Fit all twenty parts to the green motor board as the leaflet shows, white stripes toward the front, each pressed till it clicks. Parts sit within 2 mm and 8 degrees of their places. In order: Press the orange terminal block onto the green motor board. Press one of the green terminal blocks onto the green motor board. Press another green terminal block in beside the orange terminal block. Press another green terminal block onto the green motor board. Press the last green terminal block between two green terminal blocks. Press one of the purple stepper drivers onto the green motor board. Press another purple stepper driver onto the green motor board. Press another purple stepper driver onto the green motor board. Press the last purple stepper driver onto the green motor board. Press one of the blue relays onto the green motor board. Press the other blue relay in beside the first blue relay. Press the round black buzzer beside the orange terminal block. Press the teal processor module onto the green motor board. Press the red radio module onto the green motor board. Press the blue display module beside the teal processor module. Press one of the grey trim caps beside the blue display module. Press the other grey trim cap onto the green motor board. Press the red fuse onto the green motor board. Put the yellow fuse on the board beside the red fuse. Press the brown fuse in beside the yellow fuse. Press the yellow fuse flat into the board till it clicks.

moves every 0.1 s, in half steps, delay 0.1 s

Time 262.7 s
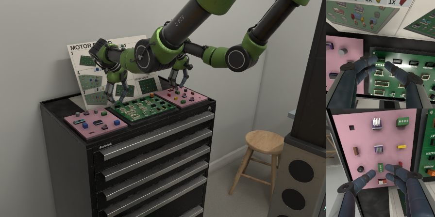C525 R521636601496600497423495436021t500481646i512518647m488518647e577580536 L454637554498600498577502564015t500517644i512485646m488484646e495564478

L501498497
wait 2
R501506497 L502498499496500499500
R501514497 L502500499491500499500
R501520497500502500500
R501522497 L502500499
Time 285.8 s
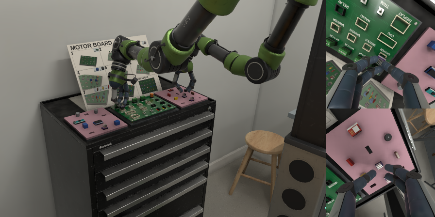C525 R529635590512599503597487523018t500482645i512517647m488517647e595588527 L458636547505599512459513410000t500510645i512487647m488499644e505566482

hold
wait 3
R501506497 L505500496498500505500
R501514497 L507500495497500510500
R501520497 L507500495497500510500
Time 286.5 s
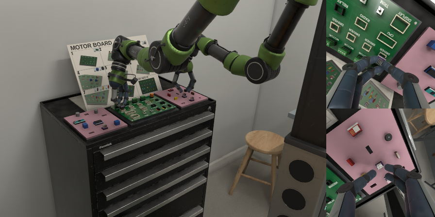C525 R529636590512599503597487523018t500482645i512517647m488517647e595588527 L458636547504599511459512410000t500510645i512487647m488499644e505566482

R501522497500502500500 L505500496
R501520497 L501502497
R501520497t500503500i500495500m500495500 L501506497
R499514498500500500500t500504500i500494500 L499508498
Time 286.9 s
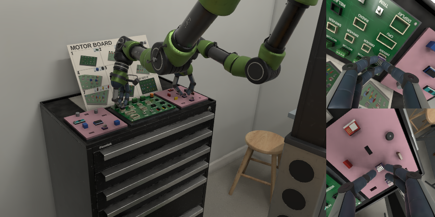C525 R529639590512599503597487522018t500482645i512517647m488517647e596588527 L458637547501599510459509409000t500510645i512487647m488499644e507567482

R499510498t500504501i500494500m500494500 L501508497
Rt500504501i500494500m500494500
Rt500505500i500494500m500494500
R501500497t500506499i500499499m500494499
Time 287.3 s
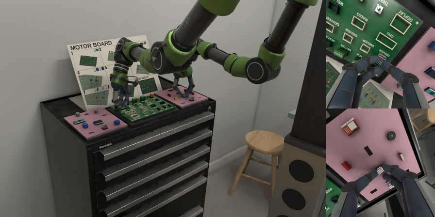C525 R528641590512599503597487522007t500486646i512512648m488510647e596588527 L458638547501599510459509409000t500510645i512487647m488499644e507567482

Rt500504498i500495498m500498499
Rt500507497i500492496m500497498
Rt500510495i500488495m500495497
Ri500487495m500495497
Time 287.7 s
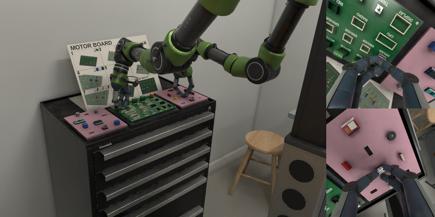C525 R528641590512599503597487522002t500489645i512512647m488504645e596588527 L458638547501599510459509409000t500510645i512487647m488499644e507567482

hold
Rt500504499i500491497m500502501
Rt500503499m500503502 L501502497
L501506497
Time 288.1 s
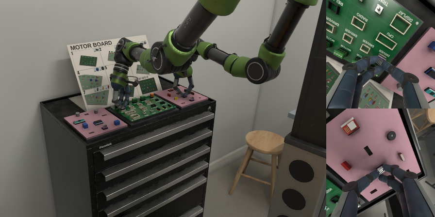C525 R529641590512599503597487522002t500489645i512512648m488503644e596588527 L458638547501599510459509409000t500510645i512487647m488499644e507567482

L501508497
Ri500492497 L501510496
hold
hold
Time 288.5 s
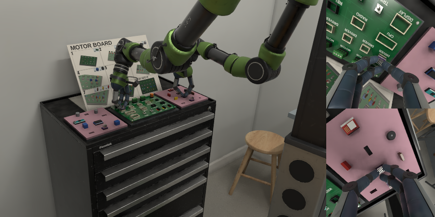C525 R529641590512599503597487522002t500489645i512512647m488504645e596588527 L458638547501599510459510409000t500510645i512487647m488499644e507566482

L501508497
hold
hold
R499490498 L501504497t500496499i500511496
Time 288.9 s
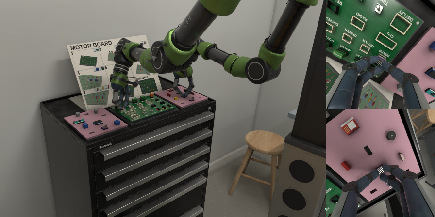C525 R529641590512599503597487522002t500489645i512512647m488504645e595588527 L458639547501599510459510409000t500510645i512487647m488499644e507566482

R499478498500502500500 L501498497t500499500i500504499
R492460494 L501490497t500501500i500499500m500499500
R481444488 L501482496t500502500i500498500m500497500
R453442470 L498466488t500503500i500496500m500496500
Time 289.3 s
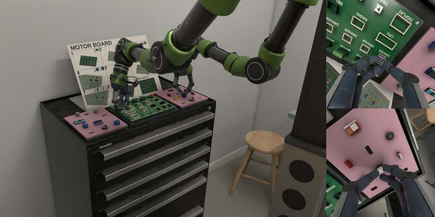C525 R527636589512599503597487521002t500489645i512512647m488504645e595588527 L458638547501600510459509409003t500512645i512486647m488498644e507567482

R423448448 L495454474503500501500t500499500i500500499m500499500
R391464430 L485454444t500504500i500496500m500491501
R367478415 L474466414504502499500t500504500i500498500m500489502
R353490407 L461478380503502497500t500505500i500499500m500489502
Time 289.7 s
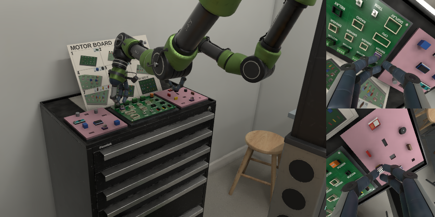C525 R513630581513599503597487521002t500489645i512512647m488504645e588586528 L456631540501599511458510410011t500515645i512483647m488490645e508572476

R348496405500502500500i500491497 L453490360502500495500
R351500408t500505498i500490496m500499499 L453498353
R362504413t500506498i500489496 L460502359501498496500m500498501
R385512426t500507497i500489495m500498499 L472510383499496496500
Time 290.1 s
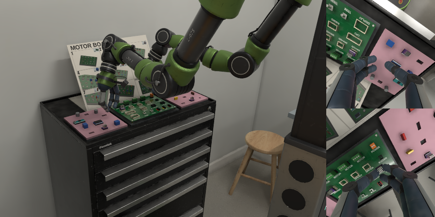C525 R492630568514599502597486521002t500489645i512512647m488504645e578582528 L449630522503599513459513410017t500518645i512483647m488484646e509579464

R412522442t500508497i500488495m500498499 L482516411498496494500
R445530464t500509496i500487494m500497499 L491524444497496497500
R472532480 L496526472
R491524493 L500522489
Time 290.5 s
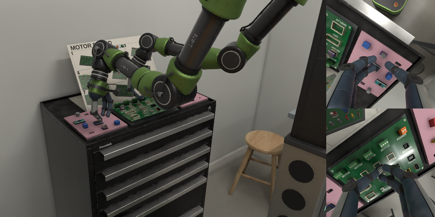C525 R478633560514599502597486520001t500489645i512512647m488501644e567577527 L446633508505599512461513409018t500518645i512483646m488483647e510583455

Rt500506498i500489496m500502501
Rt500503500i500491497m500504502
hold
R502500499t500503499
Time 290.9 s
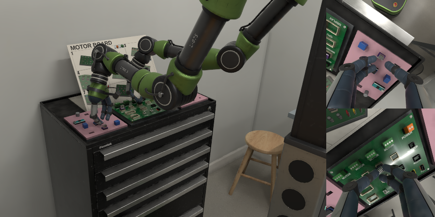C525 R477636559513599502597487520002t500488646i512512647m488503645e566577527 L446635507505599512461513409018t500518645i512483646m488483647e510583455

Rt500504498
hold
hold
hold
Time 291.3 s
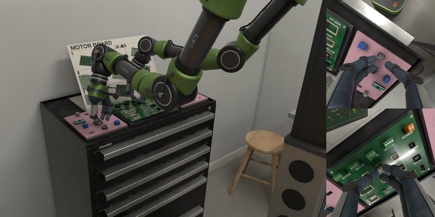C525 R477636559513599502597487520003t500488646i512511647m488504645e566577527 L446635507505599511461512409018t500518645i512483646m488483647e510583455

R504498501
L503498501
R504498501
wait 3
L504498499
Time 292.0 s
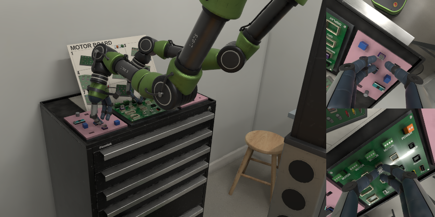C525 R477636560513599502597487520003t500488646i512511647m488504645e567577527 L446635507505599512461513409018t500518645i512483646m488483647e510583455

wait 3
R504498501496500501500 L504506499500502500500
R504498501494500500500 L506512498500504500500
L506520498
L504522499500504500500
R503502501 L502522499
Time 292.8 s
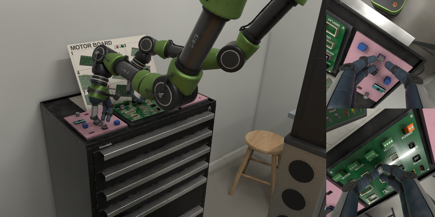C525 R477636560513599500597488521003t500488646i512511647m488504645e566577528 L446637507505599511460512409018t500518645i512483646m488483647e511583454

R502504499 L502518499t500497500i500504500m500504500
R502508499 L502514499t500496500i500505500m500505500
R502508499 L502510499t500496500i500505500m500505500
Lt500496500i500505500m500505500
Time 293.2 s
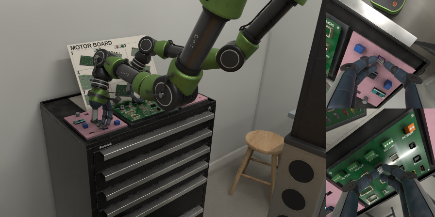C525 R477637560513599500597487521003t500488646i512511647m488504645e566577528 L446640507505599511459512410013t500516645i512485647m488486647e511583454

Lt500496500i500505500m500505500
Lt500496500i500500499m500506500
Lt500501500m500506500
Lt500497499i500504499m500502499
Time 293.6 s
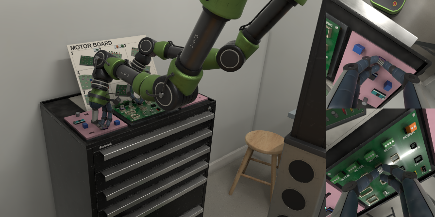C525 R477638560513599500597487521003t500488646i512511647m488504645e566576528 L446641507505599511459512410006t500513646i512487647m488492647e511583454

Lt500494497i500509498m500503498
Lt500489496i500511497m500505497
hold
Li500511496
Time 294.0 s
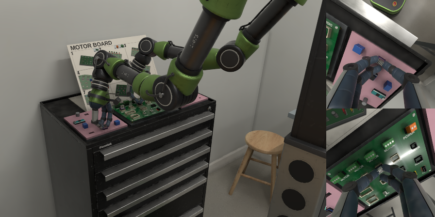C525 R477638560513599500597487521003t500488646i512511647m488504645e566576528 L446641507505599511459512410002t500511645i512488647m488496645e511583454

R504502499 Li500513495m500502499
R504506499
R504508499
R502508499
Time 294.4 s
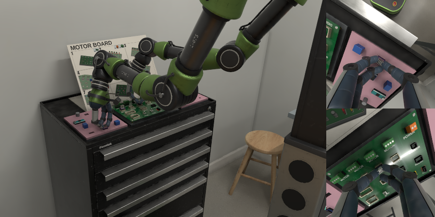C525 R477638560513599500597487521003t500488646i512511647m488504645e566576528 L446641507505599511459513410000t500510645i512487647m488499644e511583454

Rt500505498i500491496m500500499
Rt500506498i500490495m500499499
Rt500506498i500488495m500498499
Rt500507498m500498499
Rt500508497i500486494m500497499
hold
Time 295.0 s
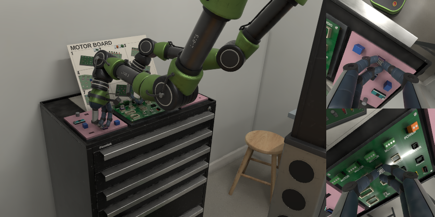C525 R477638560513599500597488521001t500489645i512512647m488502644e566576528 L446641507505599511459513410000t500510645i512487647m488499644e511583454

hold
R504502499t500504499i500493498 L502490499
R504496499t500500501i500499500m500501500 L503480501503498501500
R504488499t500498500i500502500m500503500 L505460502511494507500
R504478501t500497500i500503500m500504501 L510444509519486512500
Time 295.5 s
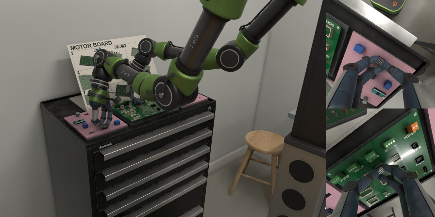C525 R477638560513599500597488521002t500488646i512513648m488501644e566576528 L446640507505599512459513410000t500510645i512487647m488499644e511583454

R512464504t500496499i500504499m500505500 L520442521529468517500
R527452512t500501499i500500499m500501500 L530450536538448518500
R559454528499500503500t500493500i500507500m500511501 L541468551545426514500t500492497i500514494
R590464547i500506500m500513502 L547484562549412508500
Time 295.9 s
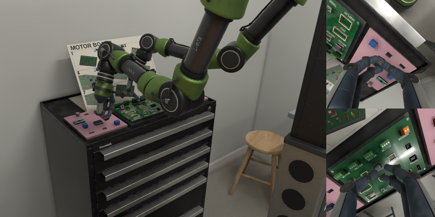C525 R479633561513599500597488521008t500486645i512515647m488505644e567577528 L449631512492596528475525407000t500510645i512487647m488499644e515586450

R620476564499498504500t500493500m500513502 L551494567551404499500
R641486576499498504500m500508502 L554498570549400489500
R653492580499498504500 L555498572544398480500
R658496583499498504500m500502501 L557498571537396472500
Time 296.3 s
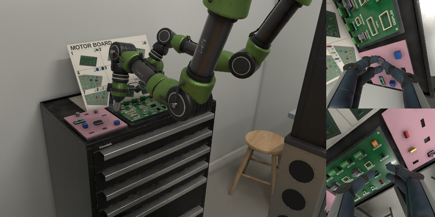C525 R497629571510600499597491521025t500478645i512521647m488519646e579583528 L456630523474586544522549416000t500510645i512487647m488499644e520588447

R660496582501498504500 L557498571530394464500
R658496583501498504500m500501500 L555498572524394458500
R658496583501498504500 L555498574517392456500
R658498583499498504500 L553496575511392454500
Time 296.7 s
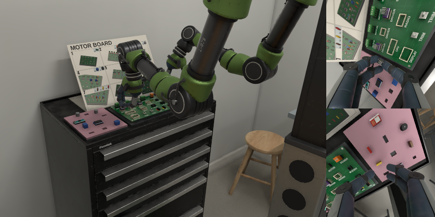C525 R522629584507600500597494522026t500478645i512521647m488520647e593587527 L464630535464585539571552452000t500510645i512487647m488499644e521587450

R658498583499498504500 L554496576507390453500
R658496583500498506500 L554496576503390454500
R657496581 L554496576499388456500
R653496580501498504500 L552496575496388459500
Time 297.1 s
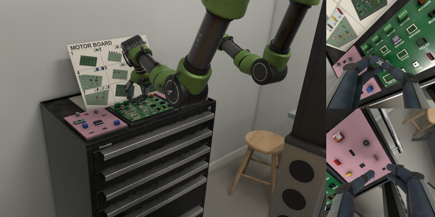C525 R550628599503600499597498524026t500478645i512521647m488521647e603589527 L474630548469593518595530512000t500510645i512487647m488499644e518583461

R637496571501498504500 L552496575495388461500
R618496560 L550498576493388467500
R590496545501498502500 L548500572492392471500
R564498531 L544504567491398475500
